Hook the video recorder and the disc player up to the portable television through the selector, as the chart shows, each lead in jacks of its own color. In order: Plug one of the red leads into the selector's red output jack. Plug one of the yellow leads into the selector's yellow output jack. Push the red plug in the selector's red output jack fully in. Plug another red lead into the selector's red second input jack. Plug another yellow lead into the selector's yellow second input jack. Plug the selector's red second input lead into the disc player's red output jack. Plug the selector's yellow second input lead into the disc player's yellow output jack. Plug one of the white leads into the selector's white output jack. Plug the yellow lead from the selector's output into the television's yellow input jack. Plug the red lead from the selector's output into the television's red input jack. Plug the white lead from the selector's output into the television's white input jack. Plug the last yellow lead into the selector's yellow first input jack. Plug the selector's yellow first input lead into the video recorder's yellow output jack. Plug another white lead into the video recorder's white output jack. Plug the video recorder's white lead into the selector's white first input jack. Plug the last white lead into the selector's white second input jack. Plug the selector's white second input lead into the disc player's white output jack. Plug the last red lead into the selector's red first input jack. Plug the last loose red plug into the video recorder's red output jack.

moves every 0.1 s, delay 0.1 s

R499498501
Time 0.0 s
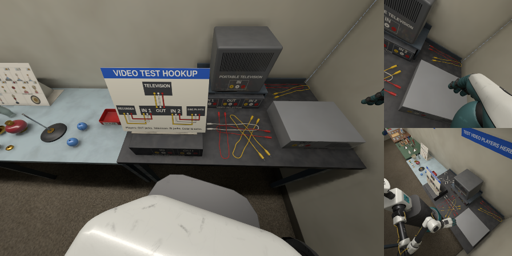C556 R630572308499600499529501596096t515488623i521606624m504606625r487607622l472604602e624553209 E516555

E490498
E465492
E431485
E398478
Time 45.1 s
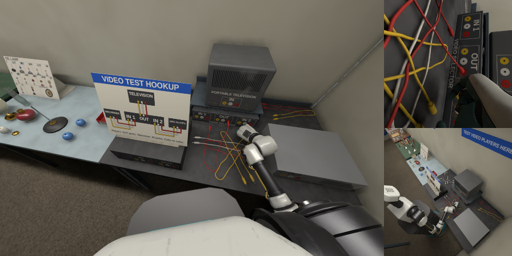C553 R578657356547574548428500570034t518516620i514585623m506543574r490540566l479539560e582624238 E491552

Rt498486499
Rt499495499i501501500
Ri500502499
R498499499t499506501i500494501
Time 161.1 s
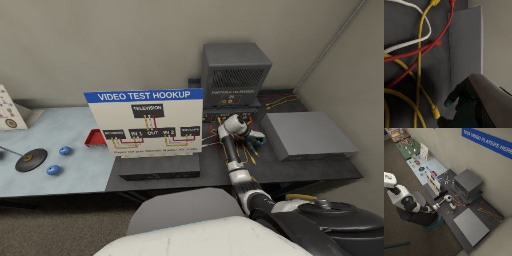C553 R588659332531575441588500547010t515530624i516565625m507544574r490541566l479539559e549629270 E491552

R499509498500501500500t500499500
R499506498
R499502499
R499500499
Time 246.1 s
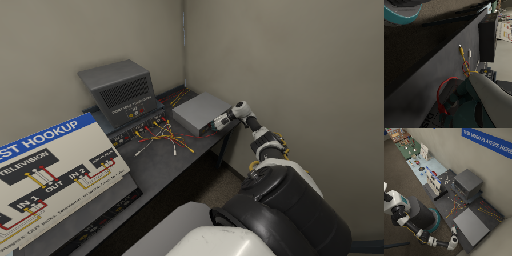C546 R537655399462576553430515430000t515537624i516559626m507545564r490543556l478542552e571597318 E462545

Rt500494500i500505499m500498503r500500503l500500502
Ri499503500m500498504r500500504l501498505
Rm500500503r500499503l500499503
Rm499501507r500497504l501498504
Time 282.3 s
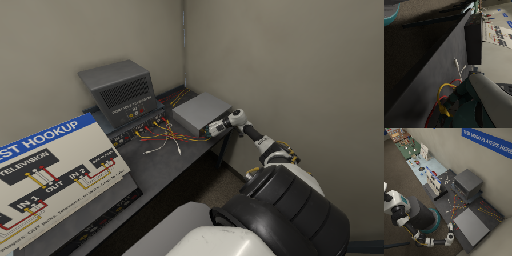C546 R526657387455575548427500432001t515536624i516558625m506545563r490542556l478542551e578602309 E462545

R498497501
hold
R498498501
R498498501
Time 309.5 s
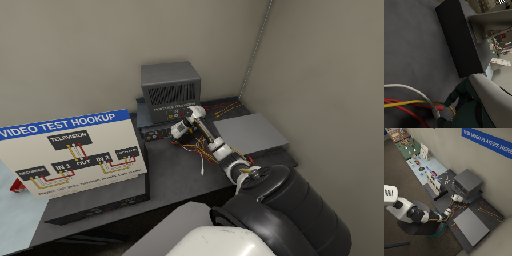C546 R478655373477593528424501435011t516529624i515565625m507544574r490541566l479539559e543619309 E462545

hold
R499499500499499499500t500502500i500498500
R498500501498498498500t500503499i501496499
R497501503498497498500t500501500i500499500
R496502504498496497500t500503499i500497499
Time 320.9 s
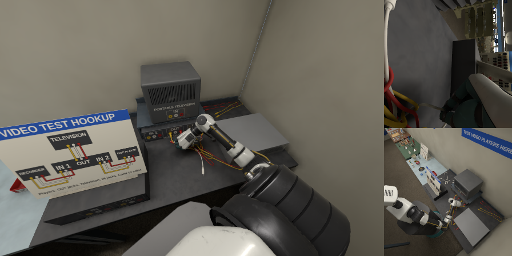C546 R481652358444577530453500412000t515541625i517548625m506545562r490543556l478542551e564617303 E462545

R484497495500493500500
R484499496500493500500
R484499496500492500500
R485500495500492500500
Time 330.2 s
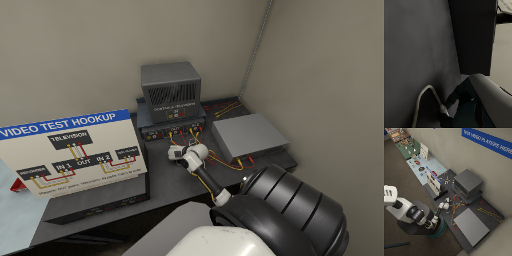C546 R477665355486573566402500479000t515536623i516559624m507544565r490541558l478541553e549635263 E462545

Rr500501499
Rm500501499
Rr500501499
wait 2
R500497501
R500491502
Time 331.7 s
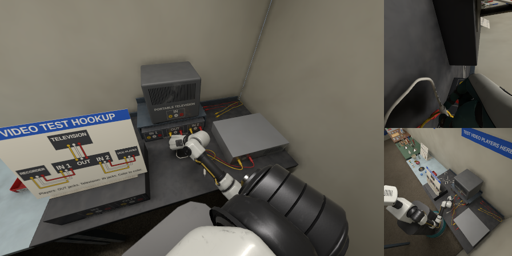C546 R478655365485575564403501476002t515536623i516559625m506545565r490542558l479541553e553631278 E462545

R500499523
R498500519500499500500
R498501514i500496499
R499500510
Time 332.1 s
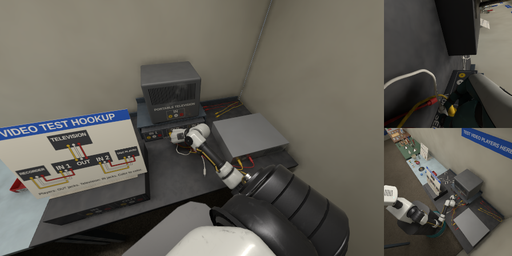C546 R478655374483576563404500474001t515536624i516559625m506544566r490542558l479541553e553629288 E462545

R499499505
Rt500504499
Rr500500501
hold
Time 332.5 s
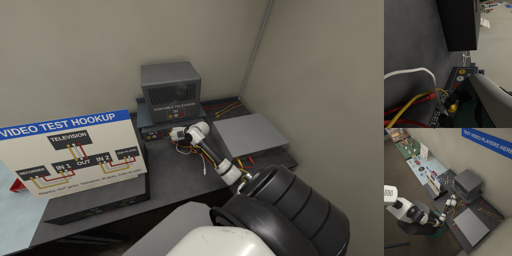C546 R478655377483576563404500474001t515536624i516559625m506544566r490542558l479541553e552628290 E462545

hold
hold
hold
R500499498
hold
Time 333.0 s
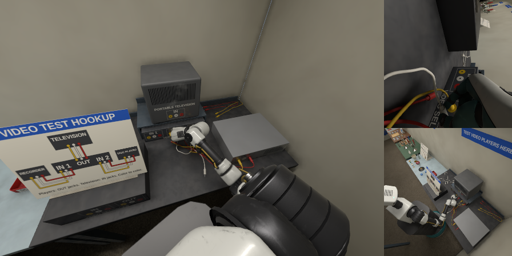C546 R478655377483576563404500474000t515536624i516559625m506544566r490542559l479541553e552628290 E462545

hold
hold
R499498500
R499498502
R498499503
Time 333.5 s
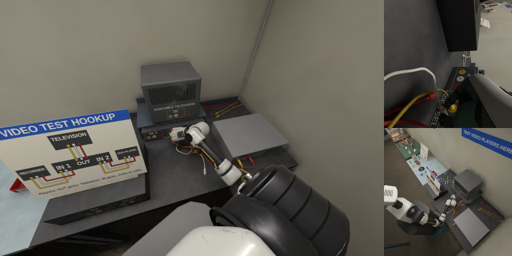C546 R478655377483576563404500474000t515536624i516559625m506544566r490542559l479541553e552628290 E462545

R498499504
R497499504
R497498504
R498499504
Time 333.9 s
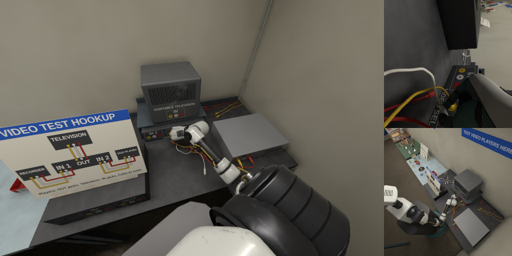C546 R477655379483576563404500474000t515536624i516559625m506544566r490542559l479541553e551628291 E462545

hold
R500498502
R499498502
R499498502
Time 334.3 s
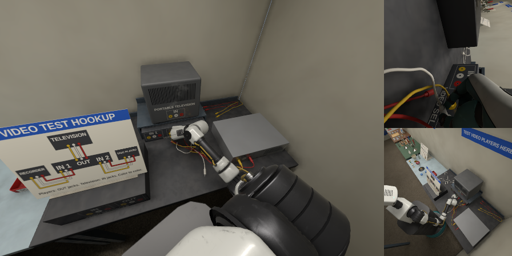C546 R477655380483576563404500474000t515536624i516559625m506544566r490542559l479541553e550628292 E462545

R498499501
R499499501
R499499502
R499498503
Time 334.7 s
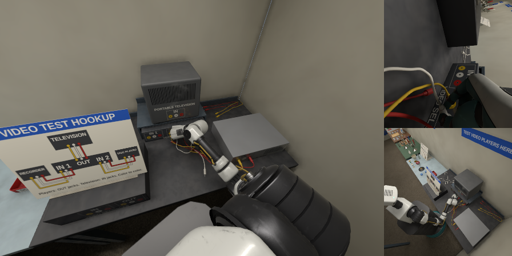C546 R477655381483576563404500474000t515536624i516559625m506544566r490542559l479541553e549628293 E462545

R498498503
R498498502t499505498i501494498r500500499
Rt499503499i500496499m500501499
R499498500t499503499
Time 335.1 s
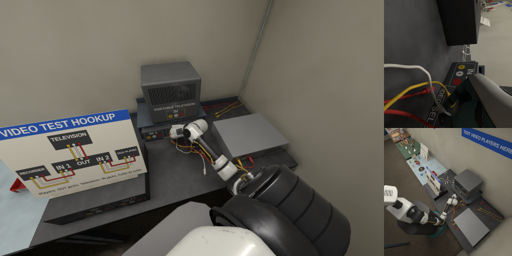C546 R476655382483576563404500474000t516537623i516558624m506544566r490542558l479541553e549627294 E462545

Rt500505499i501495499
Rt500506498i501494498m500500499r500500499l500500499
R499499500t499503499i500497499r500501498
R499499501r500500499
R499499502m500500501
R499499502t500505499i501495499
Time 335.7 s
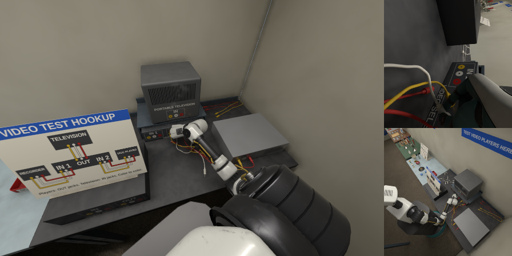C546 R476655382483576563404500474000t515537623i516557624m506545564r490543557l478541552e548627294 E462545

R499500502t500504499i500496499m500501500
Rm500500501r500500501l500500501
Rt500504499i501496499
Rm500499502r500500502l500500502
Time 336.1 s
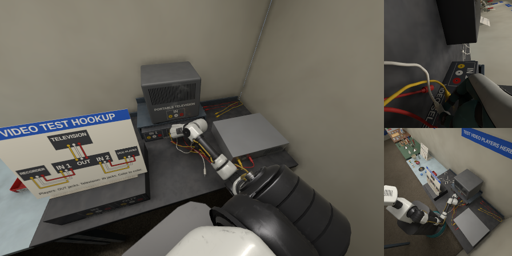C546 R476655383483576563404500474000t515539623i516557624m506545565r490542557l478541552e548627295 E462545

hold
Rr500499501
Rt500502499i500498499
Rt500499500i499500500m500500499r500500499l500500499
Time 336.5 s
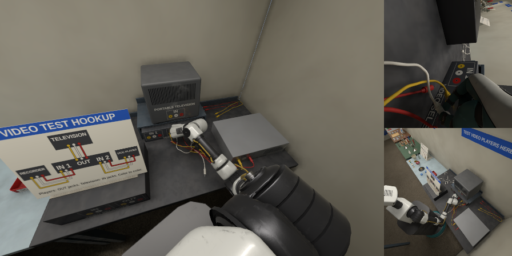C546 R476655383483576563404500474000t515539623i517556625m507544567r490542560l478541554e548627295 E462545

Rt500498500i500502500
Rt500496500i500504500
Rt500496500i500504500
hold
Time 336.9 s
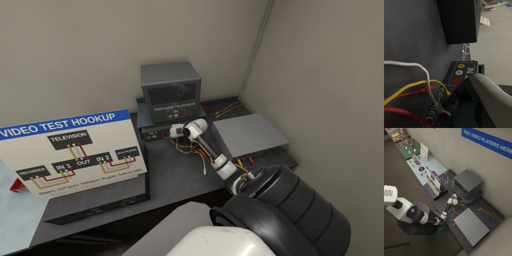C546 R476655383483576563404500474001t515536623i516560625m507544566r490542559l478541553e548627295 E462545

hold
Rt500498500m500500502r500500502l500500501
R500498498t500497501i499502501m500501504r500499504l500500503
R500500497501500500500t500496501m500500504r500499505l501498505
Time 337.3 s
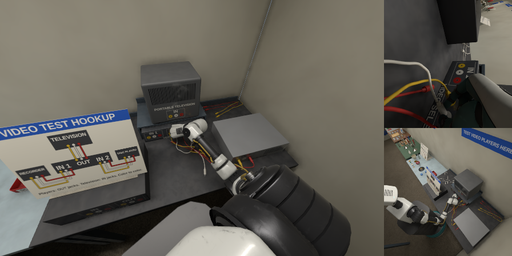C546 R476656383483576563404500474004t515534623i516561625m507544566r490542559l478541553e548627294 E462545

R501501496i499502500m500501504r500499505
R501501496502500500500m500500502r500500502l501499503
R501501496m500500502r500500502
R500502496502500501500m499500502l500500501
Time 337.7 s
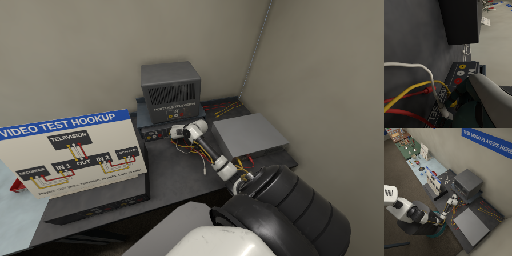C546 R477656382483575564404501474009t515530624i515564625m507545571r490541565l479539558e549628293 E462545

R500502497
Rt500499500m500500502
hold
Rm500499501
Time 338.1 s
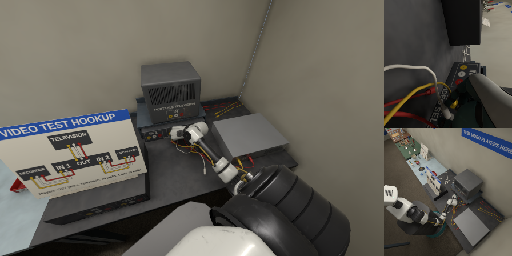C546 R477657382482574565404500474009t515530624i515564625m506544574r490541566l479539559e549628292 E462545

hold
hold
R499498498t500498501
R498497497
hold
Rt501500500
Rt500501500
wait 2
Rt500507500i500497501
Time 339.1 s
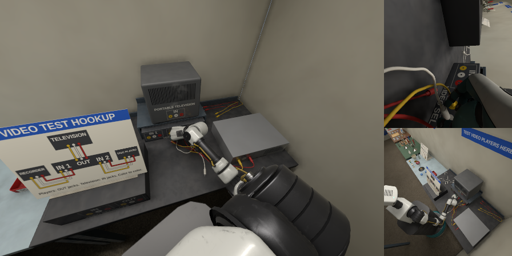C546 R476657381482574565404500474010t515529625i515564625m506543574r490541566l479539559e549628291 E462545

hold
Rt500507499i500495500
Rt500506500i501493500
Rt500501500i501493500
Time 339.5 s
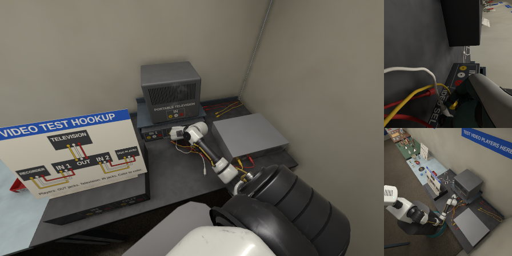C546 R476657381482574565404500474002t515535625i515561626m506543574r490541566l479539559e549628291 E462545

Rt500505498i501495498
Rt501511496i502491496m500500498r500500498l500501498
Rt502516494i502488494m500500497r500500497l501500497
Ri502488495m500500497l501500497
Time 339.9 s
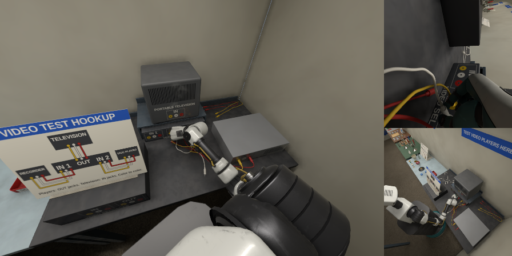C546 R476657381482574565404500474000t515535625i516558626m506543573r490541565l479539559e549628291 E462545

Rt501513496m500500497r500500497l501500498
Rm500500497r500500497l500500498
Rm500500497l500500498
Rm500500497r500500497l500500498
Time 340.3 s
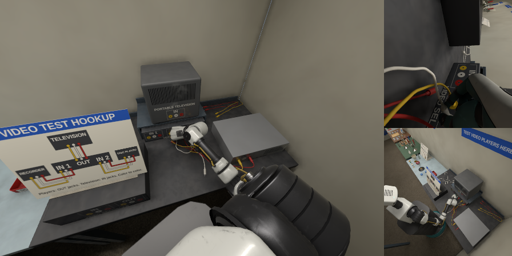C546 R476657381482574565404500474000t515536624i516558625m506544569r490540561l479539555e549628291 E462545

hold
Rm500500497r500501497l500501498
hold
Rm500500497
R500497499m500501498r499501499l500501499
R500496500
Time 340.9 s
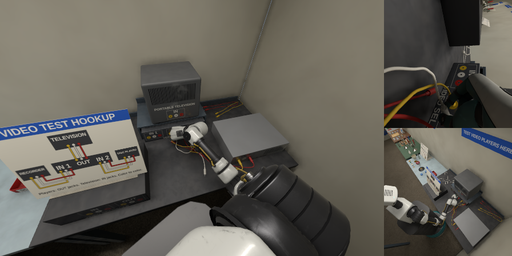C546 R476657381482574565404500474000t515536624i516558625m506544564r491541557l479540552e549628291 E462545

R500495500
R499496501r500501499l500501499
R499497502
R499498502
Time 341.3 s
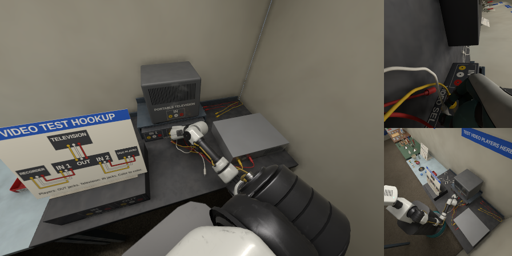C546 R476656381482574565404500474000t515536624i516558625m506545563r490542557l478542551e549628292 E462545

R499498503
hold
R499499499
R500499498
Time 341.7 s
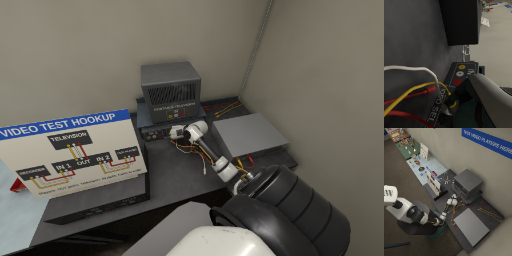C546 R476656382482574565404500474000t516536624i516558625m506545563r490543556l478542551e549628293 E462545

hold
hold
hold
hold
R499498500t502516494i502486495
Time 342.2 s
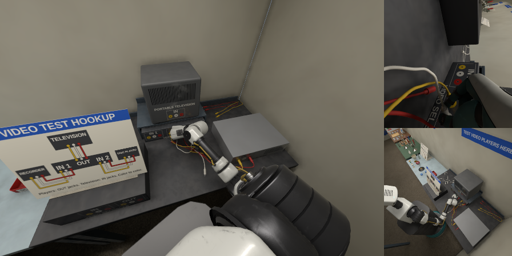C546 R476656382482574565404500474000t515536624i516558625m506545563r490543556l478542551e549628292 E462545

R499498501t502518493i502484494
R499499502
R499499502i503483494
R499498503
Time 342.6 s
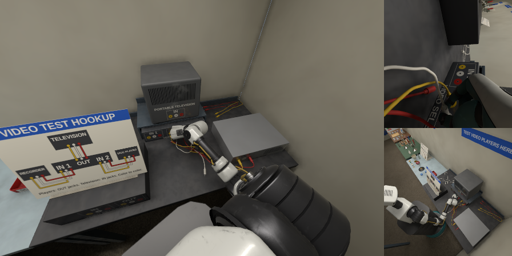C546 R476656383482574565404500474000t516537624i516559625m506545563r490543556l478542551e549628293 E462545

R499498504
R499498504
R498498504
R498498504
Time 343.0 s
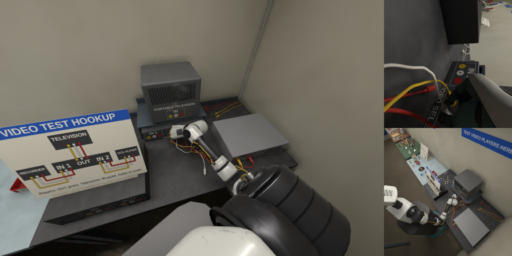C546 R476656383482574565404500474000t517537624i517559626m506545563r490543556l478542551e548628294 E462545

hold
hold
R498498504
R498498505
R497498506
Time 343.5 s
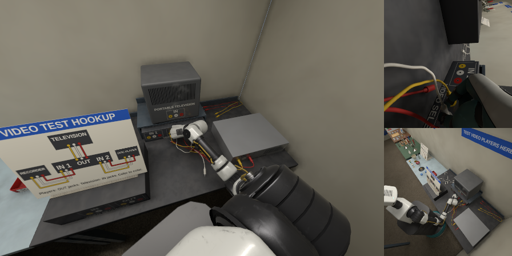C546 R476656384482574565404500473000t517537624i517559626m506545563r490543556l478542551e548628294 E462545

R497498506
hold
hold
hold
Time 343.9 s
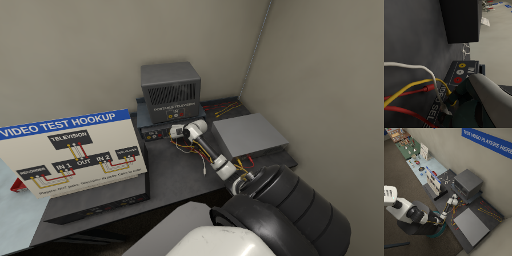C546 R476656384482574565404500473000t518537624i517558626m506545563r490543556l478542551e547627295 E462545

hold
R498499505
R498499505
hold
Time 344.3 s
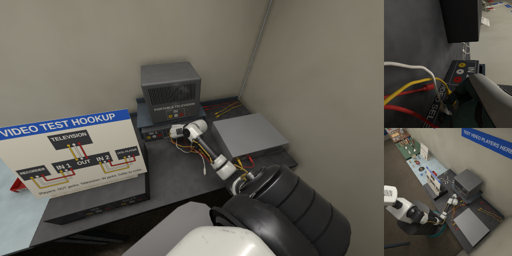C546 R476656385482574565404500473000t518537624i517558626m506545563r490543556l478542551e547627295 E462545

hold
Rt499517494i502483493
hold
hold
